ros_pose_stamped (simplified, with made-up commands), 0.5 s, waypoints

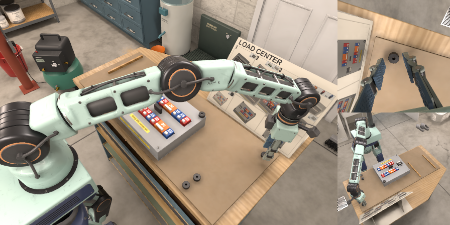R 636 -328 58, -1 1 -100, -85 -52 0, 42. Base. Camera 80 -432 774, 43 50 -75, 75 -66 -1
pose: {position: {x: 0.6360, y: -0.3282, z: 0.0578}, orientation: {x: -0.873, y: 0.488, z: 0.005, w: 0.002}}
gripper: {position: 0.0420}
base: {forward: 0.0000, left: 0.0000, turn_left: 0.000}

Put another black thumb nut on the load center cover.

pose: {position: {x: 0.6364, y: -0.3290, z: 0.0325}, orientation: {x: -0.873, y: 0.488, z: 0.006, w: 0.001}}
gripper: {position: 0.0143}
